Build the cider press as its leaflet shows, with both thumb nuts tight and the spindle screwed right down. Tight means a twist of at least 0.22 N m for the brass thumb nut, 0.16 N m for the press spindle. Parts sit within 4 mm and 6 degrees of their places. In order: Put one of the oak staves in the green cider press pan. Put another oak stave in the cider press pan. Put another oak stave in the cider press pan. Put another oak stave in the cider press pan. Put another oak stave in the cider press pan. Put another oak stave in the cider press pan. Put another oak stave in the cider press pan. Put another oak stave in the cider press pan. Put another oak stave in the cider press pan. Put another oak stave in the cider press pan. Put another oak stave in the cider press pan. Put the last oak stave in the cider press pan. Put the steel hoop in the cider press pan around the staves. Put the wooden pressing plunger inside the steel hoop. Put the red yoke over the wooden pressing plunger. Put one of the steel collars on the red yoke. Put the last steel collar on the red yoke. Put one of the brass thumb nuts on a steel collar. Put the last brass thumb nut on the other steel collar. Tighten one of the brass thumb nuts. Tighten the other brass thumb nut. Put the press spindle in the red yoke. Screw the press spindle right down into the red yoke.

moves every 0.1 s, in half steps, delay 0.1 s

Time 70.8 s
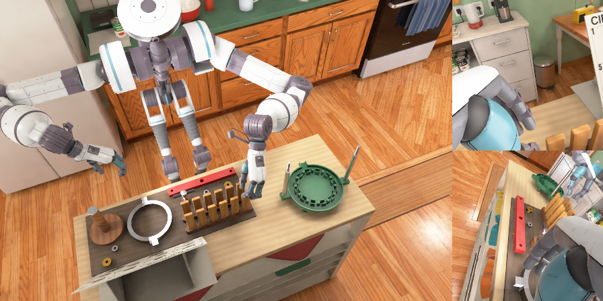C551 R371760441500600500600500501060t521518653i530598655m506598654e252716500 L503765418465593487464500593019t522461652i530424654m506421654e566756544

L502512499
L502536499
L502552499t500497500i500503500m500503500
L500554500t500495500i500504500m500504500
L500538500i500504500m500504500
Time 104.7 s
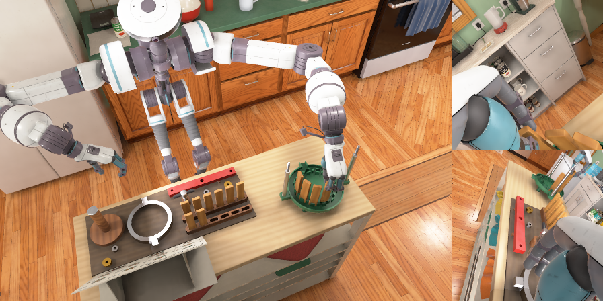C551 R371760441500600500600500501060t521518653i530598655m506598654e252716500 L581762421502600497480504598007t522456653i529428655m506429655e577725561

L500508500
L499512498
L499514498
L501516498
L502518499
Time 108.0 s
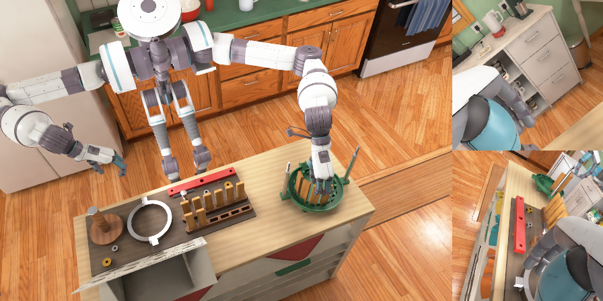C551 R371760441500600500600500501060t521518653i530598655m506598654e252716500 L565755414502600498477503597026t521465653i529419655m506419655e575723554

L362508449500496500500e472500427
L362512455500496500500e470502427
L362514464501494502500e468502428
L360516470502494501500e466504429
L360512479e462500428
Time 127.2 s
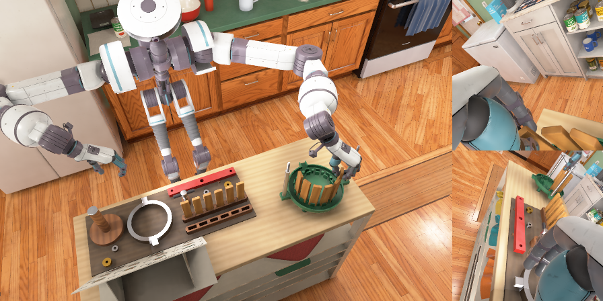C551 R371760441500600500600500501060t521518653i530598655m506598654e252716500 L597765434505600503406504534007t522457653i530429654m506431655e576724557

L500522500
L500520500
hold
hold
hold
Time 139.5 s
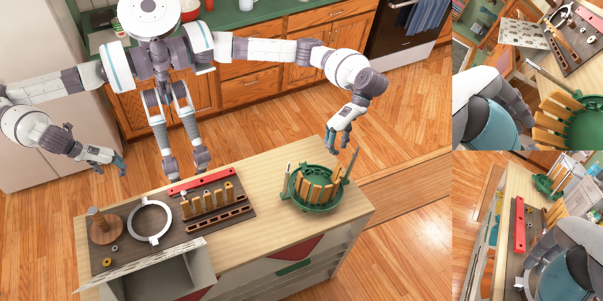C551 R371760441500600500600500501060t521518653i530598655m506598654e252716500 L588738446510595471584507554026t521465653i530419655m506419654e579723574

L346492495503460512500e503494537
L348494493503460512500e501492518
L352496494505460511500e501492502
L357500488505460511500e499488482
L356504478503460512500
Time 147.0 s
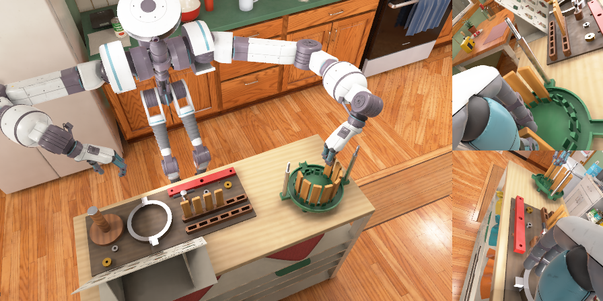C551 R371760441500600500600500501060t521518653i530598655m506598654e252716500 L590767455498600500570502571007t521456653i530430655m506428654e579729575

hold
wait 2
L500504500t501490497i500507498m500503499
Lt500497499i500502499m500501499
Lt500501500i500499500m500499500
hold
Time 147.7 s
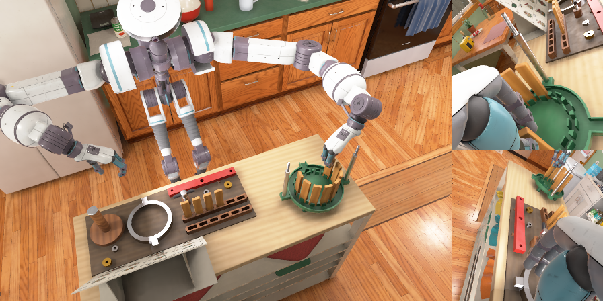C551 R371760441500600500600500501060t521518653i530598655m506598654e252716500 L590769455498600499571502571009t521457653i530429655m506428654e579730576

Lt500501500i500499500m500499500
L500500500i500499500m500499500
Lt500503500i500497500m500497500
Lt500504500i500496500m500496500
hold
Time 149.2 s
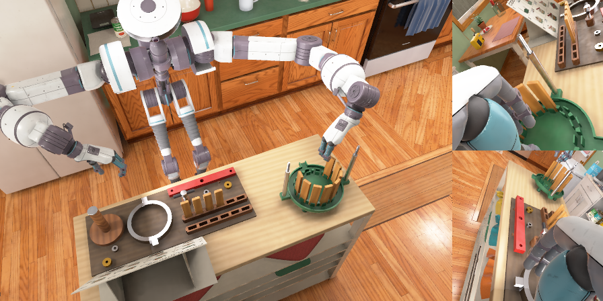C551 R371760441500600500600500501060t521518653i530598655m506598654e252716500 L585756455498600500563502578026t521465653i530419655m506419654e580725578

L374512510500468500500
L363516509500466500500
L354518506500464500500
L351520502498464501500e500496513
L350520492499464502500e500496485
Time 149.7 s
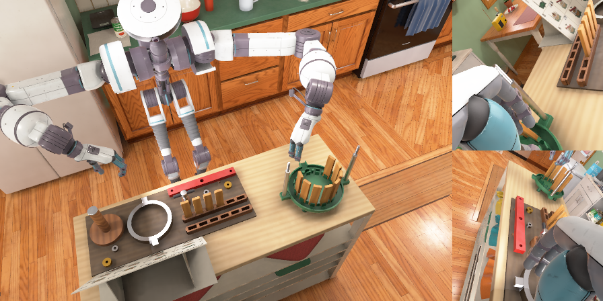C551 R371760441500600500600500501060t521518653i530598655m506598654e252716500 L552758457499600500537500593026t521465653i530419655m506419654e580725590

L352518479499464502500e500502456
L356514463500464500500e497504420
L363514453500464500500e494506395
L372512442500464500500e484508369
L378508432500464500500e475508353
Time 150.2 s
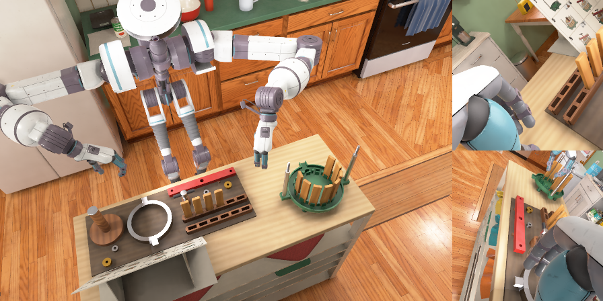C551 R371760441500600500600500501060t521518653i530598655m506598654e252715500 L517762450499600500506500600026t521465653i530419655m506419654e579725576

L381502420500464500500e463504340
L384512417499466498500e449506336
L385514415499466498500e434506334
L392514417499468498500e425504345
L409512433499472498500e432502374
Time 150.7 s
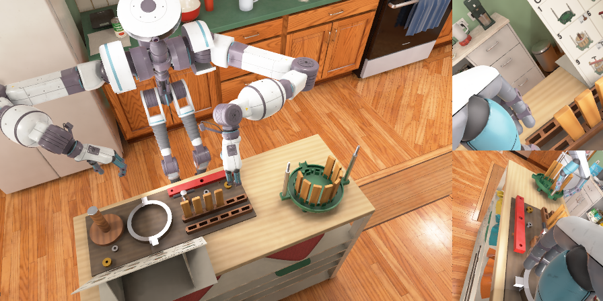C551 R371760441499600500600501501060t521518653i530598655m506598654e252716500 L487764431499600500476500597026t521465653i530419655m506419654e569727537

L436506452499480498500
L466504477
hold
hold
hold
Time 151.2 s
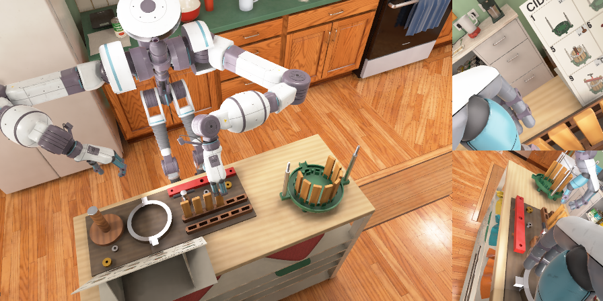C551 R371760441500600500600500501060t521518653i530598655m506598654e252716500 L476766423500600500465500594026t522465653i530419655m506419654e557727518

L500500500500498500500
hold
L500500500500500500500
L502512499
L502534499
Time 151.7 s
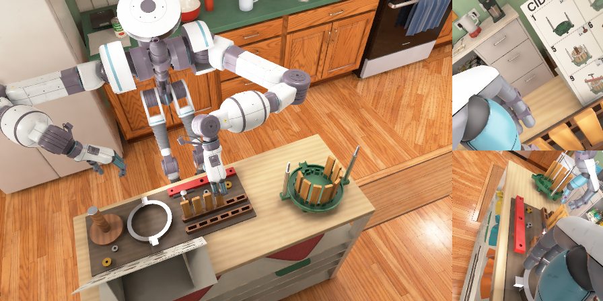C551 R370760441500600500600500501060t521518653i530598655m506598654e252716500 L476766423500600500464500593026t522465653i530419655m506419654e557727518

L502552499t500496500i500504500m500503500
L500554500t500495500i500505500m500504500
L500540500t500495500i500505500m500504500e499516502
L500522500t500496500i500506500m500504500e504506505
L502506501t500496500i500505500m500504500
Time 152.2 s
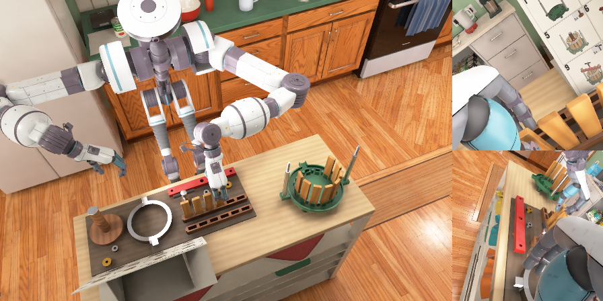C551 R371760441500600500600500501060t521518653i530598655m506598654e252716500 L476777422500600500464500593017t522460653i530424655m506423654e558733519

L501502502t500496500i500506500m500504500
Lt500496500i500506500m500504500
Lt500501500i500501500m500504500
Lt500499500i500502499m500499500
L500496500t500493498i500505498m500500499
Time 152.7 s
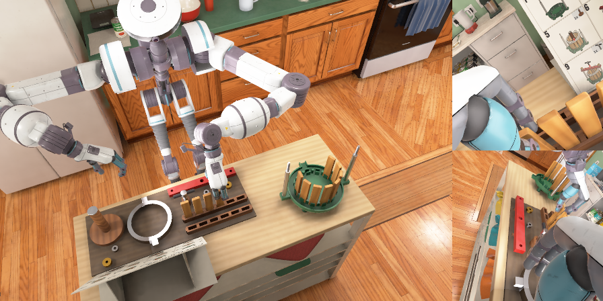C551 R371760441500600500600500501060t521518653i530598655m506598654e252716500 L476777423500600500464500593010t522459654i530429655m506428654e558733519

L502468499t501487496i500509497m500501499
L504432501t501484495i499511496m500504498
L514398504500506500500e511446509
L524384512500514500500e519440523
L548390528500520500500t502487496e537448554
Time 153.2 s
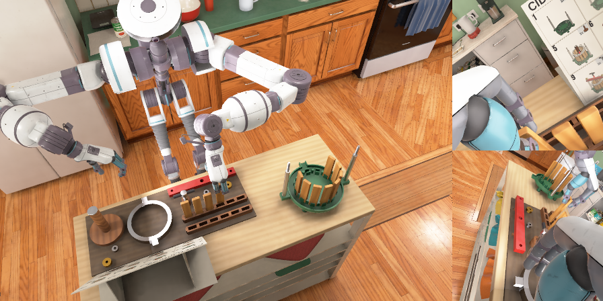C551 R371760441500600500600500501060t521518653i530598655m506598654e252716500 L478763423500600500467500594008t521456653i529430655m506427654e559727519

L572414547500522500500e550468583
L599448560498520501500e561488614
L614476569500520500500e562500632
L617494572501518502500e556508642
L613498571501518502500e546504641
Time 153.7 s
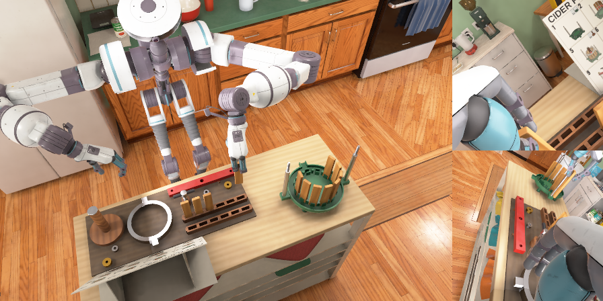C551 R371760441500600500600500501060t521518653i530598655m506598654e252716500 L499747436501600499484501599008t521456653i529430655m505427654e571720541

L615502564500518500500
L619498557500518500500
L625494551500518500500
L628494546500518500500
L628496539500518500500e506498592
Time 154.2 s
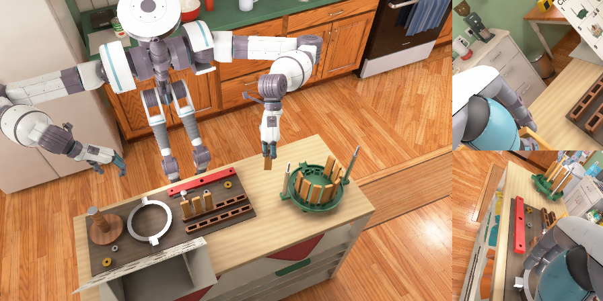C551 R371760441500600500600500501060t521518653i530598655m506598654e252715500 L529746451501600498500502600008t521456653i529430655m505427654e579722574

L629500533500516500500e501494575
L630502524500516500500e499498561
L630500516500518500500
L631510513500518500500
L624514511500516500500
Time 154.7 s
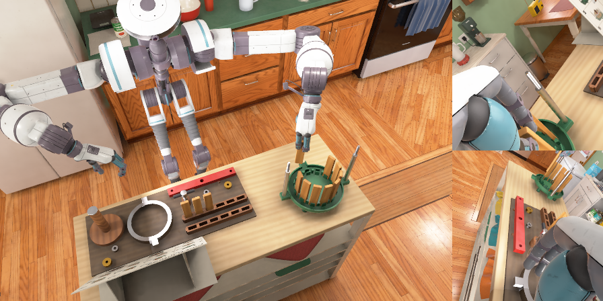C551 R370760441500600500600500501060t521518653i530598655m506598654e252715500 L562746457500600498516502599008t521456653i529430655m505427654e580722592

L601532510499516498500
L571554508499516498500
L540570507501512498500
L520564505499506498500
L507540502499504498500
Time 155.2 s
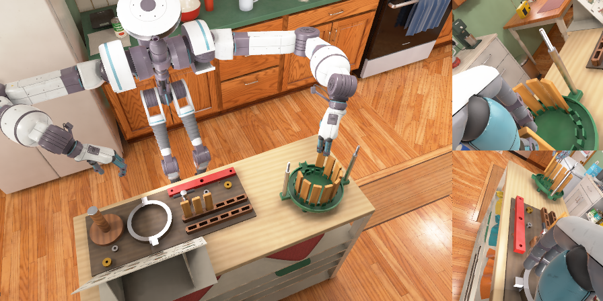C551 R371760441500600500600500501060t521518653i530598655m506598654e252715500 L581757459500600497528503596008t521456653i529430655m505427654e580725594

L502516501
L498500501500500500500
hold
hold
L498500501501492502500
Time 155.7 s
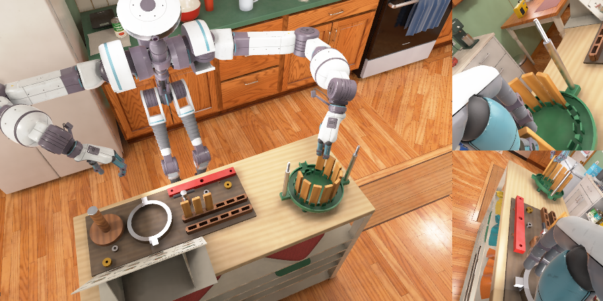C551 R371760441500600500600500501060t521518653i530598655m506598654e252715500 L582761460500600497529503596008t521456653i529430655m505427654e580726595

L498502501501484502500
L498504501500486500500e500492508
L498506501500494500500
L500504500
L500506500
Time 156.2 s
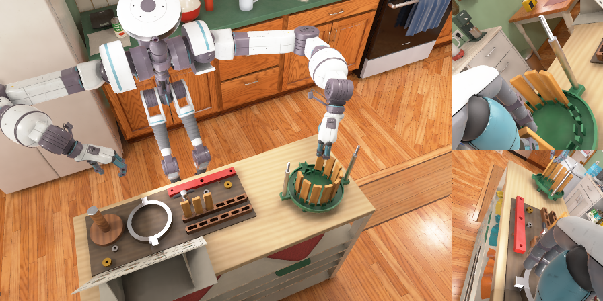C551 R371760441500600500600500501060t521518653i530598655m506598654e252716500 L581762460500600497521503598008t521456653i529430655m505427654e580725597

L500510500
L500510500
L500512500
L500514500
L501520502
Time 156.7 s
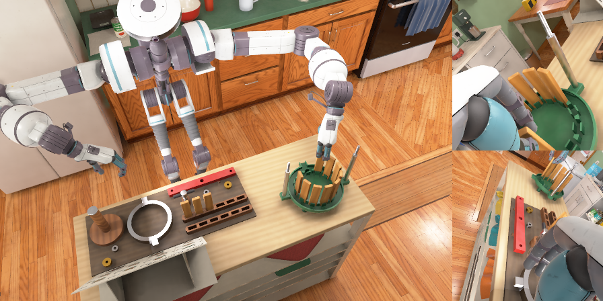C551 R371760441500600500600500501060t521518653i530598655m506598654e252715500 L581764460500600497521503598008t521456653i529430655m505427654e580725597

L501522502
L501524502
L500520500
L500512500
hold
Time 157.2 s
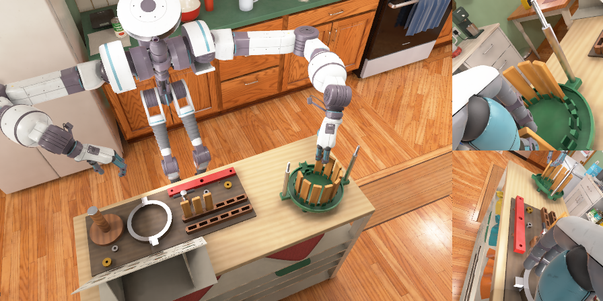C551 R371760441500600500600500501060t521518653i530598655m506598654e252715500 L582770460499600497521503598008t521456653i529430655m505427654e580726598

hold
Lt501493498i500505498m500502499
Lt501500500i500501500m500501500
Lt500501500i500499500m500499500
hold
Lt500501500i500499500m500498500
Li500499500m500498500
Lt500504500i500496500m500496500
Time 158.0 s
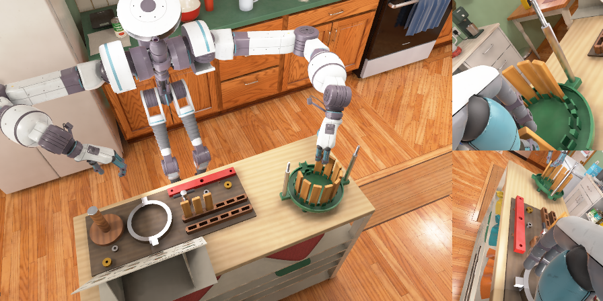C551 R371760441500600500600500501060t521518653i530598655m506598654e252715500 L582770460500600497521503598012t521459653i529428655m505426654e580727598

Lm500498500
Lt500502500i500496500
Li500497500
L500498500t501502500i500496500m500497501
L499494498t501503500i500495500m500496501
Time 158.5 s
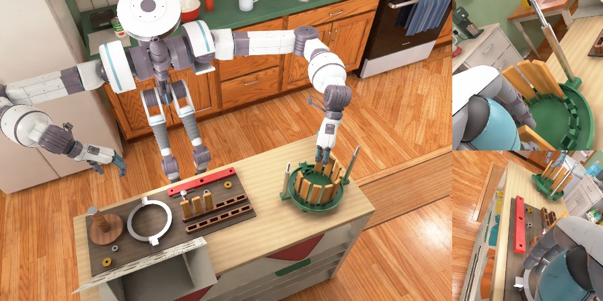C551 R371760441500600500600500501060t521518653i530598655m506598654e252715500 L582770460500600497521503598018t521462653i529423655m505423654e580727598

L499476498
L499450498t500502500
L493434498500496500500
L477434499500492500500
L450450500502488499500
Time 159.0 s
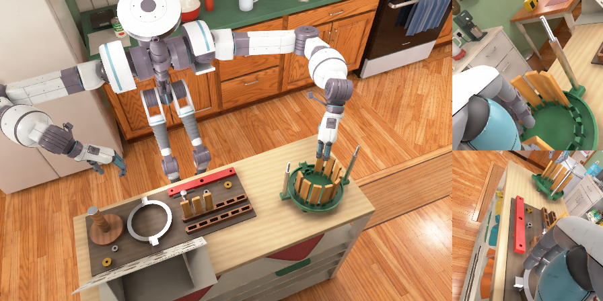C551 R371760441500600500600500501060t521518653i530598655m506598654e252715500 L581760459500600497520503598026t521465653i529418655m505419655e580725597

L420472498502486499500e501486502
L393494498502486499500
L374506497500486500500
L365508500501486502500
L365508502501484502500m500499500
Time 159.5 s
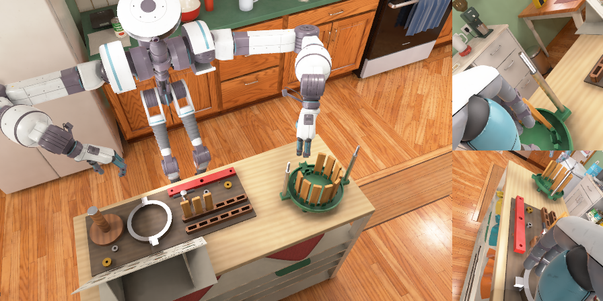C551 R371760441500600500600500501060t521518653i530598655m506598654e252716500 L557756459500600498508502600026t521465653i529418655m505419655e580723596

L368508499501484502500e502500464
L372514490500484500500e503502445
L372516477500484500500e498506417
L371520465502484501500e495510391
L371516451501484502500
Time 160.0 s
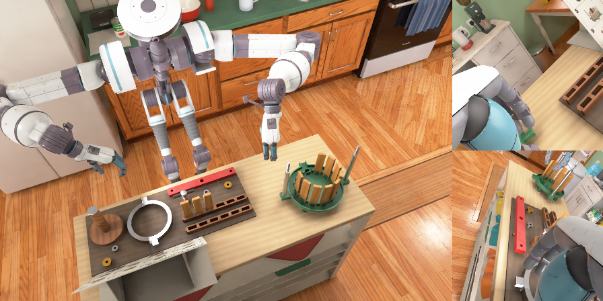C551 R371760441500600500600500501060t521518653i530598655m506598654e252716500 L524758457500600498493502600026t521465653i529418655m505419655e580725585

L368520441502484499500
L371514432500484500500e465512339
L379512423500484500500e455508340
L391512420500484500500e445506347
L393512419500484500500e433506351
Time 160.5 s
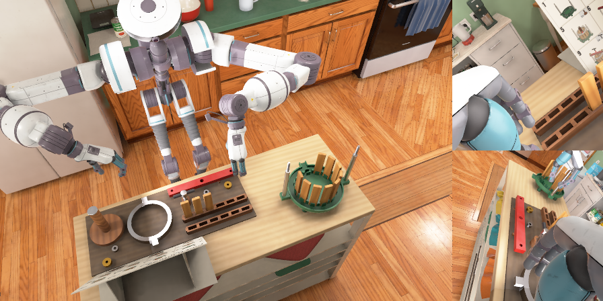C551 R371760441499600500600501501060t521518653i530598655m506598654e252716500 L493762441500600499479501598026t521465653i529418655m505418655e573727548

L399512419500484500500e428506363
L405512418500484500500e423504373
L418512426499486498500e427504392
L435512442499490498500e441504421
L458508464
